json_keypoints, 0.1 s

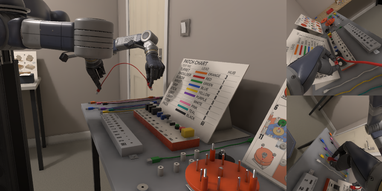R 278 83 143, 31 12 -94, -35 94 0, 3, tips 16 34 124, 16 59 125, 6 45 64, -10 43 57, -22 42 51. L 506 123 147, -13 -5 -99, -35 94 0, 2, tips 15 -35 124, 16 -59 125, 7 -45 63, -10 -43 56, -22 -42 51. Base. Camera 474 -865 316, 0 98 -22, 100 0 0
{"right": {"points": [240.5, 68.9, 256.5, 281.9, 72.2, 143.3, 273.9, 93.4, 143.3], "thumb": [15.8, 33.9, 124.2], "index": [15.8, 58.6, 125.4], "middle": [6.3, 44.5, 63.7], "ring": [-10.1, 42.6, 56.5], "little": [-21.8, 41.8, 51.4]}, "left": {"points": [520.8, 128.8, 266.2, 501.9, 133.2, 147.3, 509.4, 112.9, 147.3], "thumb": [15.0, -35.5, 124.1], "index": [15.7, -59.3, 125.0], "middle": [6.9, -45.0, 62.7], "ring": [-10.1, -43.2, 55.6], "little": [-21.9, -41.8, 51.0]}, "base": [0.0, 0.0, 0.000]}

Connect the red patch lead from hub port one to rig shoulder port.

{"right": {"points": [230.0, 52.2, 247.4, 285.3, 61.9, 140.8, 278.2, 80.6, 140.8], "thumb": [16.6, 40.4, 122.3], "index": [16.8, 52.2, 123.3], "middle": [6.3, 44.3, 64.3], "ring": [-10.1, 42.7, 57.4], "little": [-21.1, 40.8, 52.1]}, "left": {"points": [535.3, 111.0, 259.6, 500.1, 108.5, 144.5, 507.1, 89.7, 144.5], "thumb": [16.0, -49.1, 119.6], "index": [17.6, -47.2, 120.5], "ring": [-10.3, -43.5, 55.4], "little": [-21.2, -40.9, 51.7]}}
